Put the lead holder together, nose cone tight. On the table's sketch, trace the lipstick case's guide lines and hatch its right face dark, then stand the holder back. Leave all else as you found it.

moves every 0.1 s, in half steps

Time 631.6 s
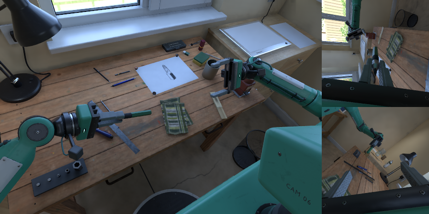C553 R567616370412501452475413543110e692620345 L488621326584531545470595490015e407628219

L474502482497506532500
L473502480497506532500
L473502478497504532500
L473502478497504532500
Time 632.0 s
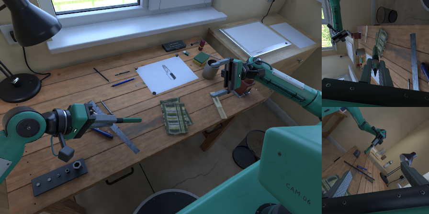C553 R567616370412501452475413543110e692620345 L482622322575551541448585490015e405622219

L473502480495506532500e495470503
L472502482495506532500
L475504480498510530500
L477506480500514528500
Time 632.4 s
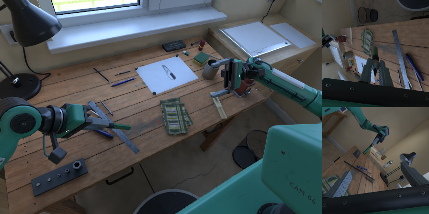C553 R567616370412501452475413543110e692619345 L476623318564568535429570493015e404616219

L477504480500518526500
L479506481498520526500
L479506481498520524500
L479506481498520524500
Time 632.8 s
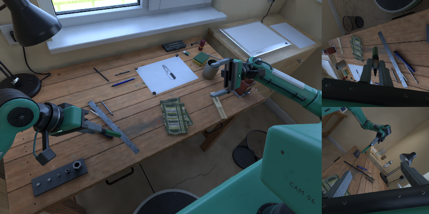C553 R567616370412501452475413543110e692619345 L471625315555579526417556503015e404614222

L479506481500520526500
L479508481500522526500
L476506482498522526500
L476504482498520524500
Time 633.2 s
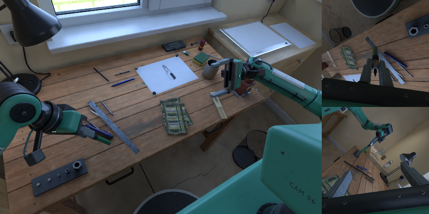C553 R567616370412501452475413543110e692619345 L466626311542589519410539517015e404612224

L476504482500520526500
L476504482500520526500
L476504482498520526500
L476504484498522524500
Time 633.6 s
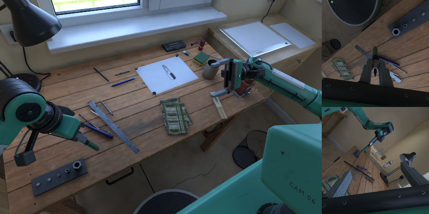C553 R567616370412501452475413543110e692619345 L461627308527595513408522531015e403611226

L480506485499524520500
L486508486500526516500
L488510486500528514500
L488510488498530514500
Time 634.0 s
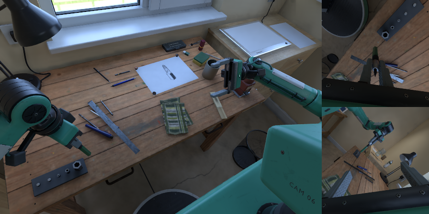C553 R567616370412501452475413543110e692619345 L457630306517598509414511549015e403610227

L490508488496530512500
L490508488498530512500
L490510488498530512500
L490510488498530512500e500494500
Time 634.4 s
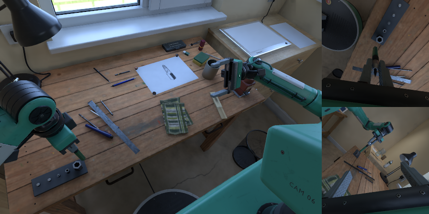C553 R567616370412501452475413543110e692619345 L455632304510599504426505567015e404611228

Re498508502 L490508488498528512500e498484498
L490506488499526510500e497478493
Re498512502 L491506491499524510500
L493502493499522508500e500496502
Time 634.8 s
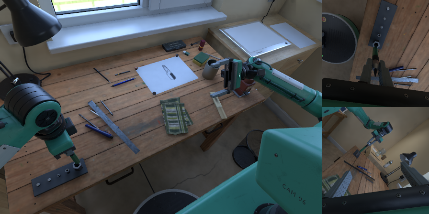C553 R567615370412501452475413544110e692621345 L453633302503600501440501580015e403607227

R501496496500500500500e498494502 L495508493499516506500
L497514495499512504500
L498512498
L500516498
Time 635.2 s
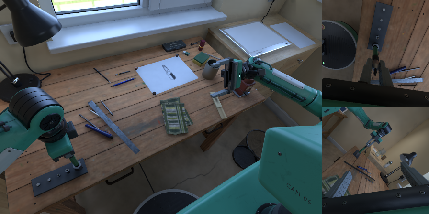C553 R567616370412501452475414544110e692620345 L452637301501600501446500584015e403607227

L500508498
hold
hold
hold
E508501
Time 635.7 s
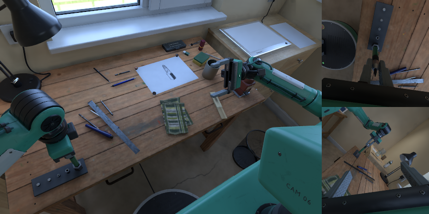C553 R567616370412501452475414544110e692620345 L452637301501600501446500584015e403608226

E530504
E562509
E596514
E623518
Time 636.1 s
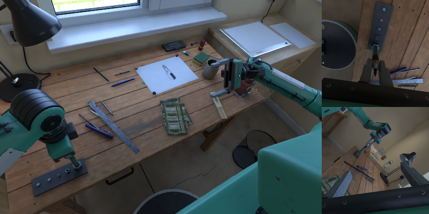C553 R567616370412501452475414544110e692620345 L452637301501600501446500584015e403608226

E638519
E637519
E623517
E596514
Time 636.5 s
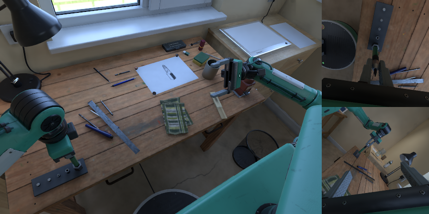C553 R567616370412501452475414544110e692620345 L452637301501600501446500584015e403608226

E559508
hold
hold
hold
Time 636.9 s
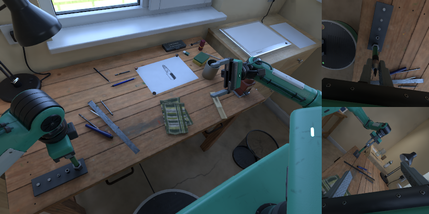C553 R567616370412501452475414544110e692620345 L452637301501600501446500584015e403608226

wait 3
L501500497
L501502497
L499502498
L499502498
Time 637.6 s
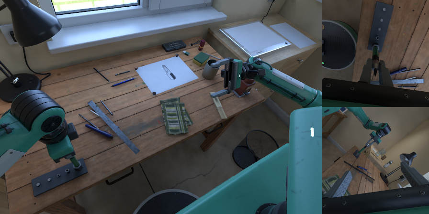C553 R567616370412501452475414544110e692620345 L452638301501600501446500584015e403608226

L502502499
L502504499
hold
L499502498
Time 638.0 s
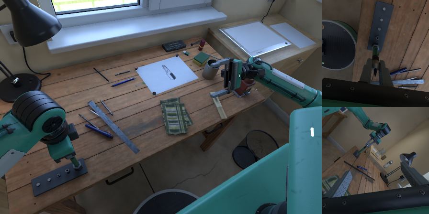C553 R567616370412501452475414544110e692620345 L452639302501600501446500584015e403608226

L499504498
hold
L501502497
L499502498
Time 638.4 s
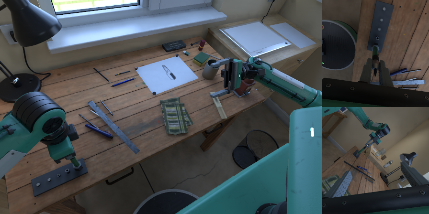C553 R567616370412501452475414544110e692620345 L452639302501600501446500584015e403609226

L499502498
hold
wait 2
L501500497
L501502497
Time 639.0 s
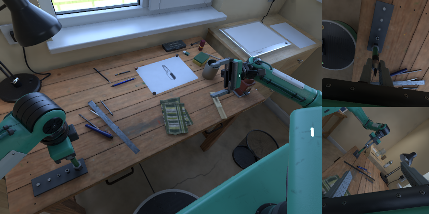C553 R567616370412501452475414544110e692620345 L452640302501600501446500584015e403609226

L499506498
L499508498
L501508497
L501508497
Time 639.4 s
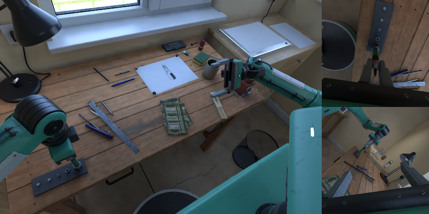C553 R567616370412501452475414544110e692620345 L452642301501600501446500584015e403609225

L501506497
L501506497
L502508499
L500508500
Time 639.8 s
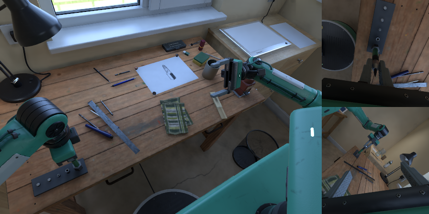C553 R567616370412501452475414544110e692620345 L452644301500600501446500584015e403610225

L499508498
L499506498
L501506497
L501508497
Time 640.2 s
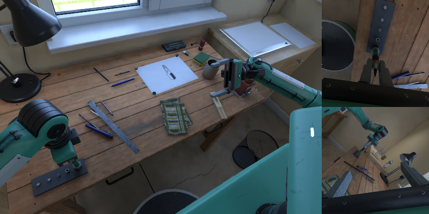C553 R567616370412501452475414544110e692620345 L452646301501600501446500584015e403611225

L501506497
L499504498
hold
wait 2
L499502498
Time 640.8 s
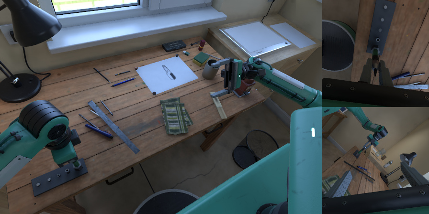C553 R567616370412500452475414544110e692620345 L452646301501600501446500584015e403611224

L501502497500500500515
hold
L499500498
hold
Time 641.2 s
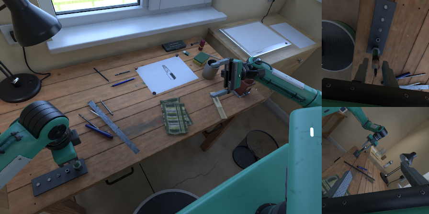C553 R567616370412501452475414544110e692620345 L452647301501600501446500584030e403611224

L501498497501500502520
L501498497
hold
hold
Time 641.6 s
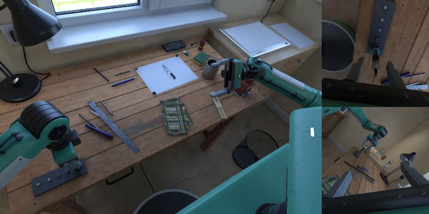C553 R567616370412501452475414544110e692620345 L452646301500600501446499584050e403611224

L499498498500500500509
hold
L501498497500500500507
L501488497
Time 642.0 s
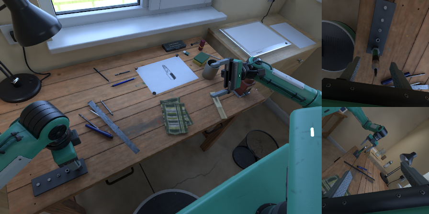C553 R567616370412501452475414544110e692620345 L452646301500600501446499584066e403611224

L499476498500500500516
L500460500
L502448499500500500516
L502444499
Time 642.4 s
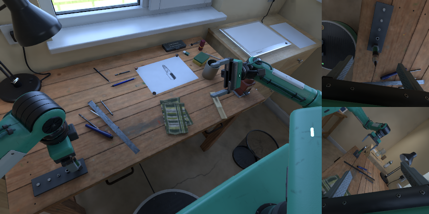C553 R567616370412501452475414544110e692620345 L452637301500600501446499584099e403609226

L499444498500500500511e499470512
L496448495e500460500
Re498502501 L489452490e499460489
L478462481
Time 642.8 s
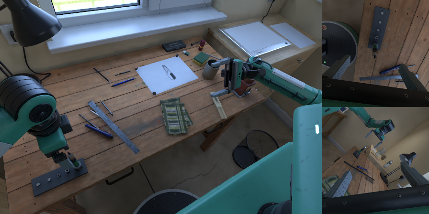C553 R567616370412501452475414544110e692619345 L450627300500600501446499584110e403601226

L467470476
L462470474
L459472473
L459472473
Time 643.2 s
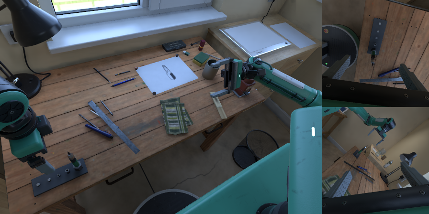C553 R567616370412501452475414544110e692620345 L442621295500600501446500584110e403600218

L459474473
L459474473
L462476474
L471480480
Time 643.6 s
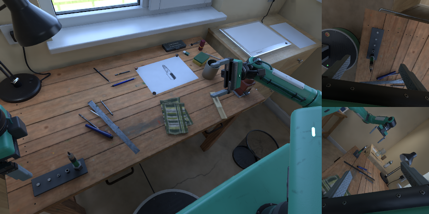C553 R567616370412501452475414544110e692620345 L433616290500600501446500584110e404599211

L480486485
L490492492
hold
hold
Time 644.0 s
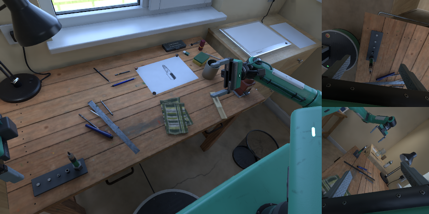C553 R567616370412501452475414544110e692620345 L431614289500600501446500584110e405599209

hold
hold
hold
hold
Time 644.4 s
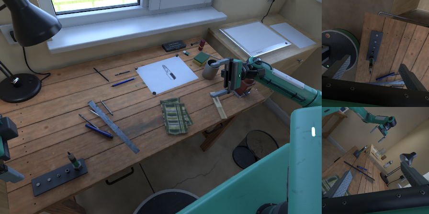C553 R567616370412501452475414544110e692620345 L431614289500600501446500584110e405599209

hold
hold
hold
hold
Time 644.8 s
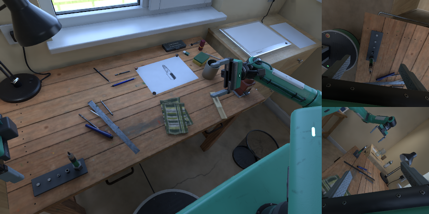C553 R567616370412501452475414544110e692620345 L431614289500600501446500584110e405599209

done
